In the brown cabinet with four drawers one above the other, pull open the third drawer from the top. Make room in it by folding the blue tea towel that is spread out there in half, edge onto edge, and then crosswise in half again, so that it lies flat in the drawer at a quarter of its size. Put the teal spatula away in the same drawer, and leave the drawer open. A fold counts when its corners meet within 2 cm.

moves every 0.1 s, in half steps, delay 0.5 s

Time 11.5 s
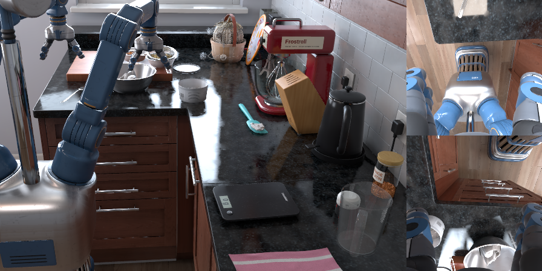C527 R452640673500600500401500489115t500428616i515570617m485570617e438592597 L366635684500600500599500511114t500572616i515429617m485429617e332597616

hold
R497514497500508500500t500505500i500494500m500494500
R490536493500520500500t500511500i500488500m500488500
R485554489500530500500t500511500
R483562486500534500500t500510499i500490499m500490499
R483566486500536500500t500510499i500490499m500490499
R481568486500538500500t500511500i500489500m500489500
R481568486500538500500t500511500i500488500m500488500
R481568486500536500500t500512500i500488500m500488500
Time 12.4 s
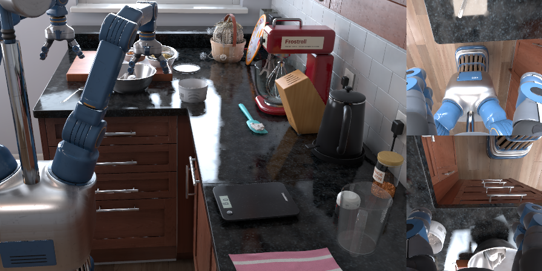C527 R450645672500600500400500499105t500435617i515563618m485563618e438592596 L366635684500600500599500511114t500572616i515429617m485429617e332597616

R481568486502536501500t500511500i500488500m500488500
R481568486502538501500t500512500i500488500m500488500
R481570488502538501500t500512500i500488500m500488500
R480574490501536503500t500512500i500488500m500488500
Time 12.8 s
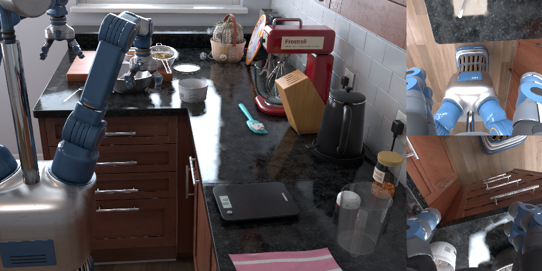C527 R446660670500600500404500527082t500446616i515551617m485551617e438591594 L366635684500600500599500511114t500572616i515429617m485429617e332597616

R480578490503536503500t500513500i500488500m500488500
R480582492505536504500t500503499i500497499m500497499
R478586491507536504500t500510496i500492497m500492497
R479590494509536505500t500504500i500496500m500496500
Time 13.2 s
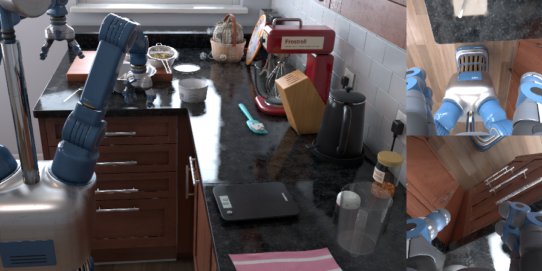C527 R442676667500600500415500553057t500459616i515539618m485539618e438591595 L366635684500600500599500511114t500572616i515429617m485429617e332597616

R478594495511536505500t500507498i500495499m500495499
R478596497513536506500t500510496i500492497m500492497
R476594497513534504500t500499500i500501500m500501500
R476594497511534504500t500503499i500497499m500497499
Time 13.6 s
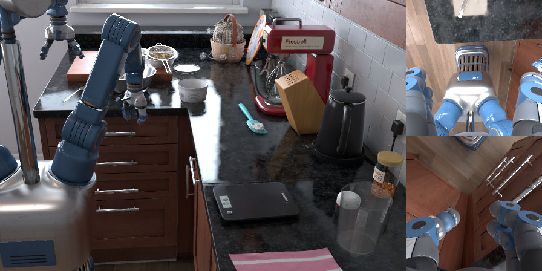C527 R437694665498600503433496575037t500470616i515529617m485529617e439593600 L366635684500600500599500511114t500572616i515429617m485429617e332597616

R476586497511530505500t500496503i500503502m500503502
R480572496512522508500t500501500i500499500m500499500
R485560500513518506500t500505498i500496499m500496499e406538586
R487562502514518502500t500498501i500501501m500501501e415556587
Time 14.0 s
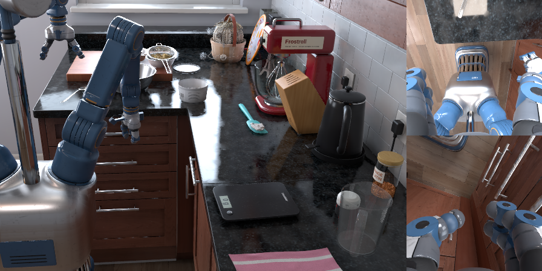C527 R433715664497599512457488589022t500478613i515523615m485523615e441597612 L366635684500600500599500511114t500572616i515429617m485429617e332597616

R486580506522516505500e419590601
R486596510529514507500
R486598512534510506500
R487592515538506505500 L501498498
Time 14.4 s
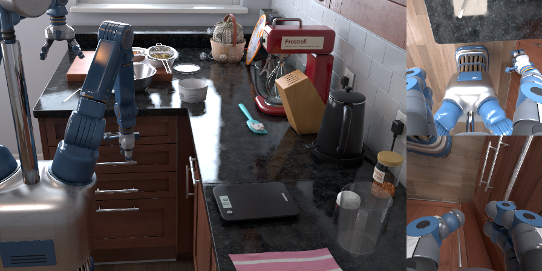C527 R428733663495598521476479595024t500477614i515523616m485523616e429604632 L366635684500600500599500511114t500572616i515429617m485429617e332597616

R490588514538502505500
R490582514536500505500e505648539
R490564512529500503500
R492544506520500502500
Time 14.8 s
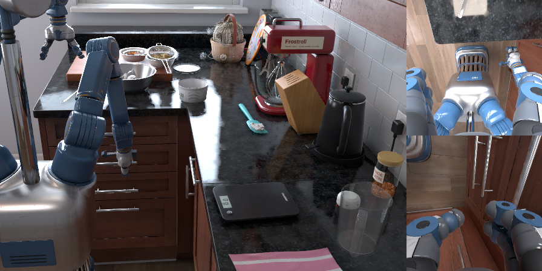C527 R425752665495592538488462592026t500475615i515524617m485524617e413623654 L366635684500600500599500511114t500572616i515429617m485429617e332597616

R495524503512500502500
hold
hold
R499502504
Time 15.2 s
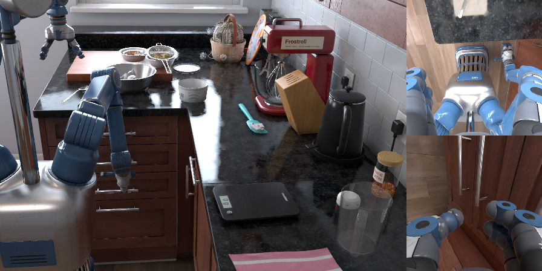C527 R423770668493579561491439579027t500475615i515524617m485524617e411655667 L366635684500600500599500511114t500572616i515429617m485429617e332597616

R496520520502500501500
R495538538504500501500
R494546548506500502500
R493548550506500502500
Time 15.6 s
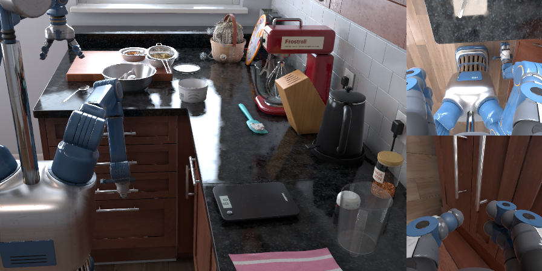C527 R422774669493574567491433574027t500475615i515524617m485524617e412667668 L366635684500600500599500511114t500572616i515429617m485429617e332597616

R494544546
R495536538502500501500
R494530532
R496528528
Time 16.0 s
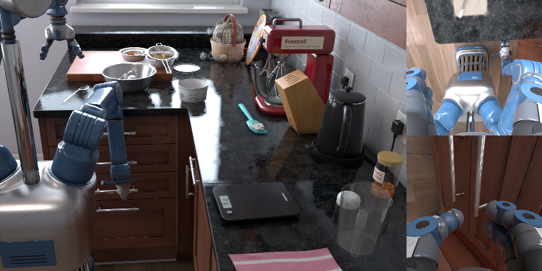C527 R421780675492573568492431572027t500475616i515524617m485524617e412670668 L366635684500600500599500511114t500572616i515429617m485429617e332597616

R496526526
R497522524e490520497
R498514514e492514498
hold
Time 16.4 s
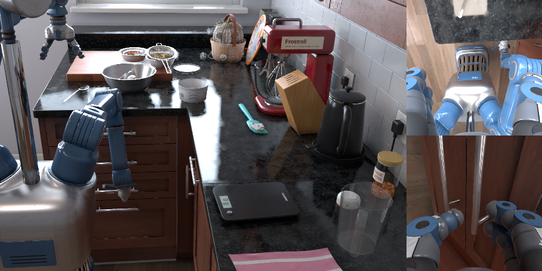C527 R420789684492571570492430571027t500475616i515524617m485524617e412677668 L366635684500600500599500511114t500572616i515429617m485429617e332597616

hold
Rt500502500i500498500m500498500
Rt500504500i500496500m500496500
Ri500495500m500495500
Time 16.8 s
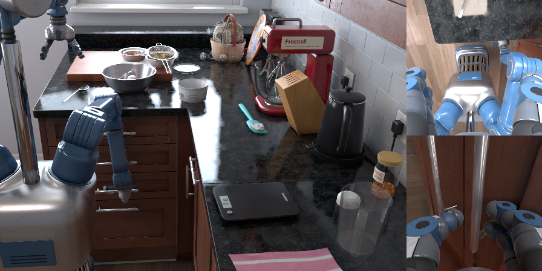C527 R419795690492571570492430571027t500475616i515524617m485524617e411681667 L366635684500600500599500511114t500572616i515429617m485429617e332597616

Rt500504500i500495500m500495500
Rt500504500i500495500m500495500
Rt500504500i500495500m500495500
Rt500504500i500495500m500495500
Rt500504500i500495500m500495500
Rt500504500i500493502m500493502
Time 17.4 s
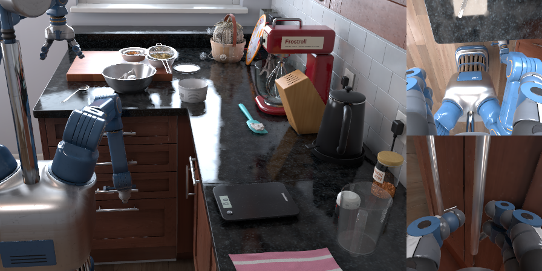C527 R419795690492571570492430571022t500477616i515522617m485522617e411682667 L366635684500600500599500511114t500572616i515429617m485429617e332597616

Rt500505500i500494502m500493502
Rt500505500i500500498m500499499
Rt500505500i500501497m500501497
Rt500503500i500501497m500501497
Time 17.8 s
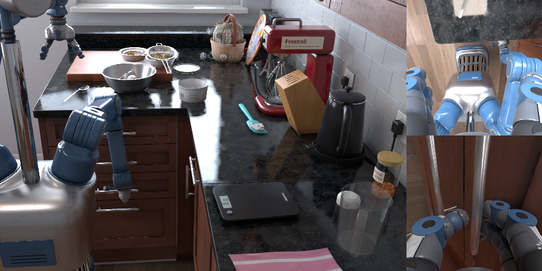C527 R419795690492571570492430571013t500481616i515517618m485517618e411682667 L366635684500600500599500511114t500572616i515429617m485429617e332597616

R501498498t500506496i500491498m500491498
Rt500511491i500484495m500484495
Rt500516487i500480491m500479491
hold
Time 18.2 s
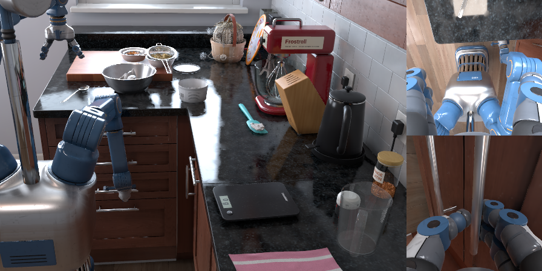C527 R419795690492571570492430570005t500486616i515513620m485513621e411682667 L366635684500600500599500511114t500572616i515429617m485429617e332597616

Ri500484491
Ri500485492
Rm500485491
hold
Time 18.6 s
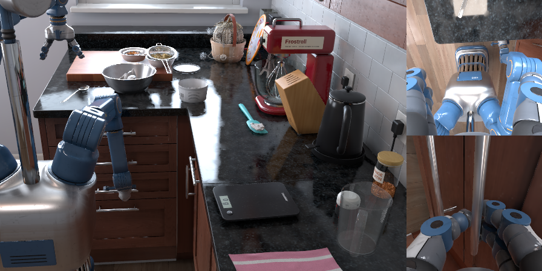C527 R419795690492571570492430571002t500488615i515513619m485512620e411682667 L366635684500600500599500511114t500572616i515429617m485429617e332597616

R502496488
R506496460
R510496426
R513498395496502499500i500483490m500483490
R516498388
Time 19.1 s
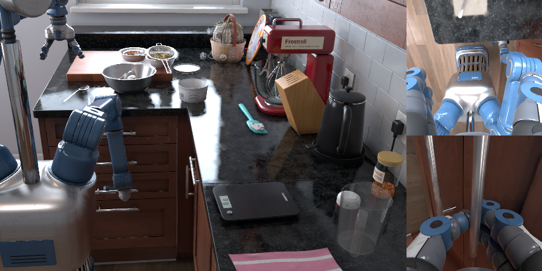C527 R419796691492571570492430571000t500489614i515509619m485508619e411682667 L366635684500600500599500511114t500572616i515429617m485429617e332597616

R515498391498500499500e511540491
R514500393496500499500i500486491m500485491e510546488
R514500393494500498500e513548485
R515500398494500500500e516550482
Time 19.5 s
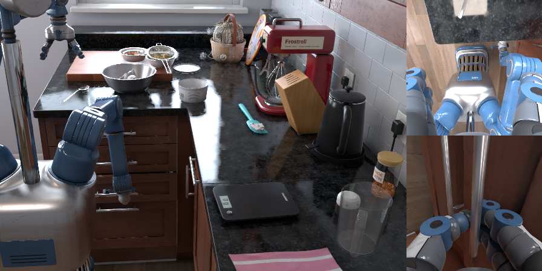C527 R420796682492571570492430571000t500489615i515509619m485509619e412684667 L366635684500600500599500511114t500572616i515429617m485429617e332597616

R514500402494500500500
R512500405494500498500
R512500407492500500500t500516488i500488493e535546475
R513500410492500500500e565536474
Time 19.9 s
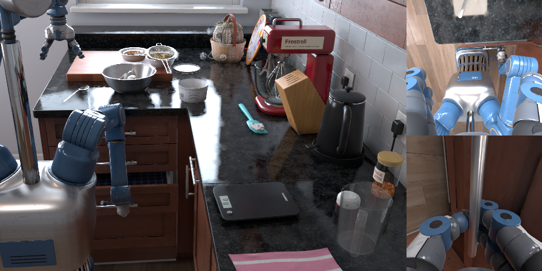C527 R423796659493573568492431572000t500488615i515507619m485507619e414691665 L366635684500600500599500511114t500572616i515429617m485429617e332597616

R510498428494500498500t500515488i500492495m500489493e571526474
R506496445494500498500e560518477
R505496462e543512482
R503496470497500501500e532508485
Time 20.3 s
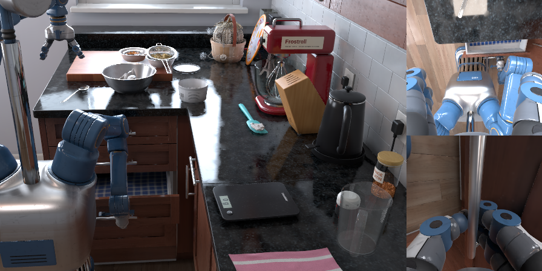C527 R425796639493576565492435575000t500489614i515505617m485505618e418702661 L366635684500600500599500511114t500572616i515429617m485429617e332597616

R504496472497500501500e527508487
R504496472e523508488
R502494480498500499500e515504492
hold
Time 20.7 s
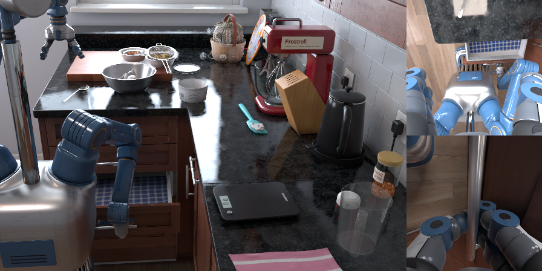C527 R426796625494579561491438578000t500490614i515504617m485504618e430708655 L366635684500600500599500511114t500572616i515429617m485429617e332597616

hold
hold
R500492492t500507495i500496498m500495497e511498497 L501518482500512500500t500495500i500506500m500506500
R502492488t500499500i500499500m500499500e519498493 L503540463500526500500t500489500i500511500m500511500
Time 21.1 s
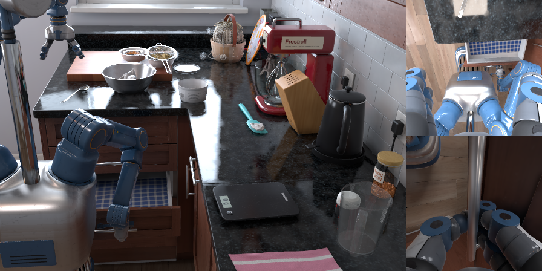C527 R427796620493580560492439579000t500490613i515504617m485504618e436711652 L366635684500600500599500511114t500572616i515429617m485429617e332597616

R502490488i500502497m500502498e514498496 L503550451500532500500t500488500i500512500m500512500
Rt500499500i500504499m500503498 L504554447500536500500t500489499i500510499m500510499
Rt500500499i500503497m500503497 L504556447500538500500t500490499i500510499m500510499
Rt500500498i500507500m500507499 L503556449500536500500t500489500i500511500m500511500
Rt500493499i500509498m500510498 L505560451500536500500t500488500i500512500m500512500
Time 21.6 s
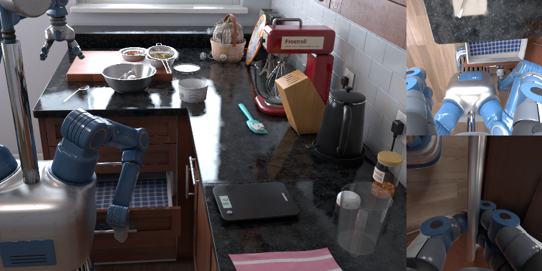C527 R427796619493580560491439579000t500490613i515504617m485504618e438711651 L366636683500600500600500507114t500571616i515430618m485430618e331596615

R501498498t500491499i500516500m500516500 L503564457500536500500t500488500i500512500m500512500
Rt500490500i500512502m500512502 L502568465500536500500t500488500i500512500m500512500
R501498498t500494501 L503570471500536500500t500488500i500512500m500512500
R503486490t500498501e521494494 L501576477500538500500t500488500i500512500m500512500
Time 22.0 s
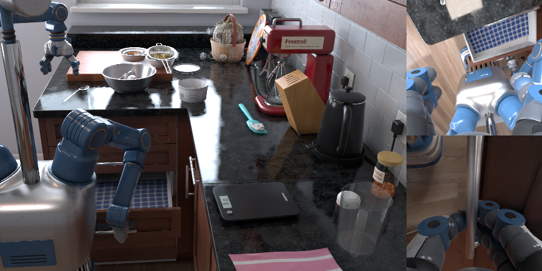C527 R427796618493580560491439579000t500486615i515507616m485506616e439711650 L367649672500600500598500480091t500558616i515444617m485444617e325592607

R509474484498500499500t500501501i500504502m500504502e543484488 L501580484499538497500t500498500i500502500m500502500
R531464482494500498500i500502501m500502501e552466493 L499584489499536497500t500491498i500507499m500507499
R548456486488500498500t500497500i500505500m500505500e539448508 L500588494500536500500t500496500i500504500m500504500
R564446490482500499500t500492500i500509500m500509500 L499590497500536500500t500495499i500504499m500504499
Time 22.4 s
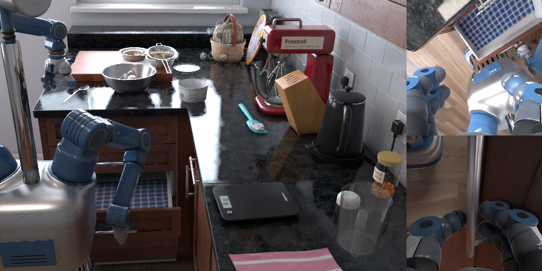C527 R427795618493580560491440579017t500478614i515517615m485517615e440711650 L367663663500600500589501454066t500545616i515456617m485456617e321590603

R573440500478500497500 L498590499500536500500t500489497i500509498m500509498
R574434512476500497500 L498590499500536500500t500499500i500501500m500501500
R569430528471500497500e465368546 L499592497501536498500t500495499i500504499m500504499
R560436550470500497500 L499592497501538498500t500504502i500498501m500498501
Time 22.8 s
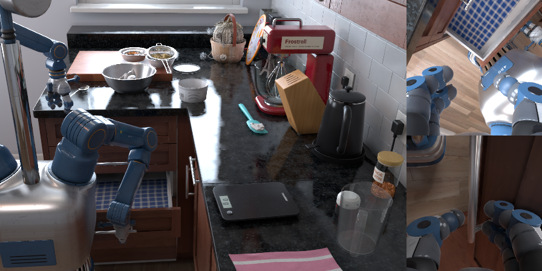C527 R430790615494581558491441580023t500476616i515522617m485522617e447707648 L367681659500600500572500431049t500537616i515464617m485464617e322592607

R550446570468500496500 L498594499502536501500
R532466587468500496500 L498600499502532501500
R515486601468500494500e402404512 L500602500500528500500
R502502607472500496500e421434505 L498604499501522498500t500501500
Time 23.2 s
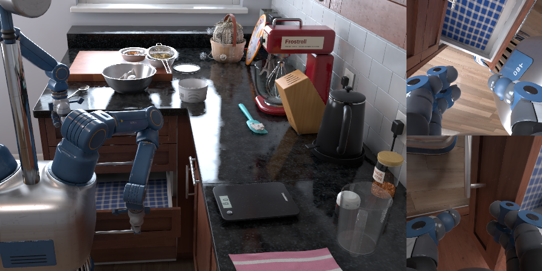C527 R445777614495589545490455589037t500470616i515529617m485529617e450687655 L367701658499600499550500413034t500528614i515471616m485471616e327597616

R498512608476498497500e454456499 L497606501501516498500
R495524605482498497500e477482499 L499604502502510501500
R494534601489500496500e491508503 L499604502502504501500
R491546589492502498500e488534511 L499604502
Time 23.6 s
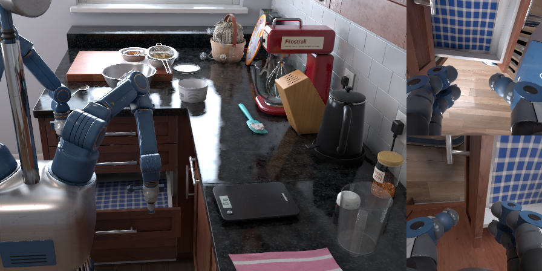C527 R456766628497597523490477597040t500468616i515530617m485531617e435656663 L367723658499600500525500403038t500531616i515470617m485470617e334606628

R492558573494502498500 L499606502
R493558550498500499500 L499604502
R496548528 L499598502
R496526511 L499578502
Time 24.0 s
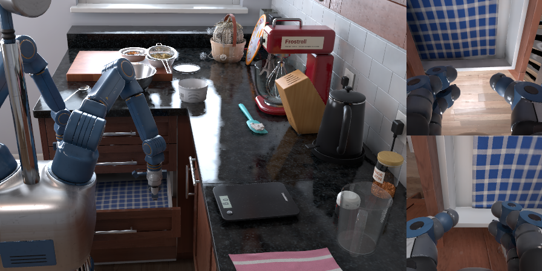C527 R457768651499600504489496599040t500468616i515531617m485531617e423646664 L367746658500600500512500401040t500532616i515469617m485469617e344621639

L500556500
L500528500
hold
L500500500
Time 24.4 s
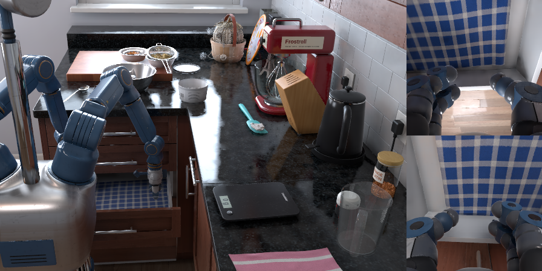C527 R455780668500600500489500599040t500468616i515531617m485531617e421656666 L367770659500600500511500401040t500532616i515469617m485469617e354640646

hold
R500502500 L501502498
R500522500 L500520500
R500542500 L500542500
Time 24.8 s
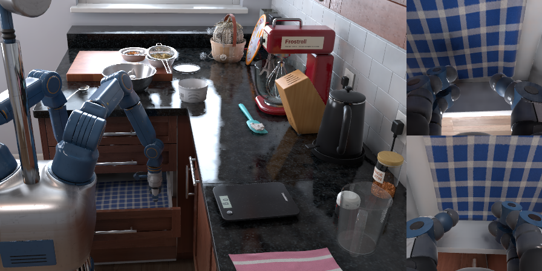C527 R455783669500600500489500599040t500468616i515531617m485531617e421660667 L367783659500600500512500401040t500532616i515469617m485469617e358653648

R502550501 L500552500
R503548499 L500548500
R500538500 L499536497
R498526499 L500526500
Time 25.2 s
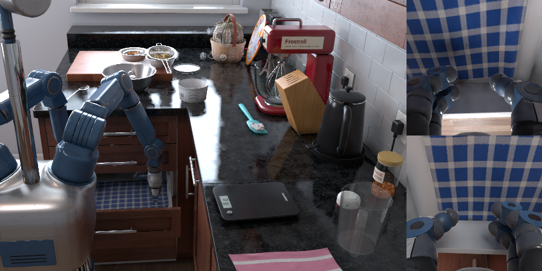C527 R455784669500600500489500599040t500468616i515531617m485531617e421660667 L367784659500600500512500401040t500532616i515469617m485469617e358653648

R500520500 L500522500
R501520498 L501518498500502500500
R500512500 L500510500
hold
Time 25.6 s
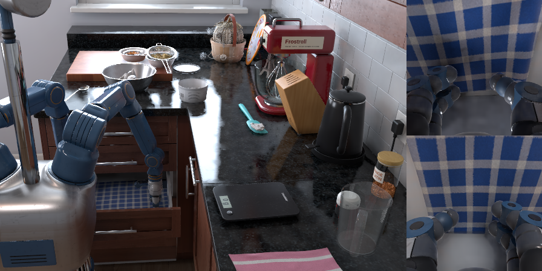C527 R455795669500600500489500599040t500468616i515531617m485531617e423669667 L367795659500600500512500401040t500532616i515469617m485469617e359663649

Rt500499501
hold
hold
R500504500 L500504500
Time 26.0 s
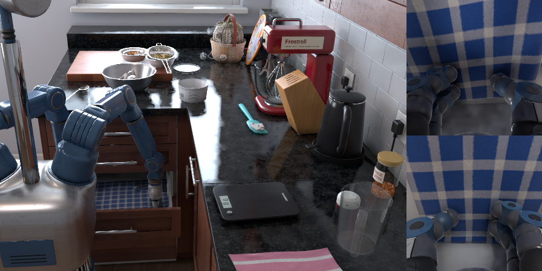C527 R455799669500600500489500599039t500469615i515531617m485531617e424674667 L367799659500600500511500401040t500532616i515469617m485469617e359668649

R499502496 L501502498
R500502479t500498501 L500502485
R500502460i499500500 L499502468
R500502452 L499502462
R501502454 L498502466
R501502471t500497501 L498502479t500502501
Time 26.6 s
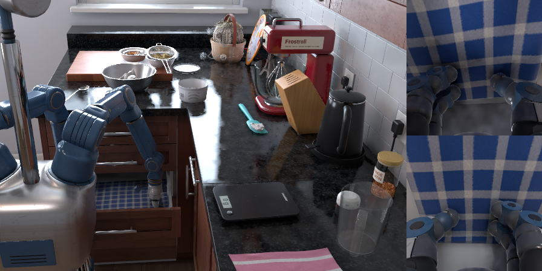C527 R455799669500600500489500599039t500469616i515530617m485531617e423674667 L367799659500600500511500401040t500532616i515469617m485469617e359668650

R501498490i501500500 L499498489i500501501
R499478497e493484502 L499478496m500501501
R499458504e489462503 L501458504e501478498
R497456530t500500499e496458501 L498456527i500500499m500501500
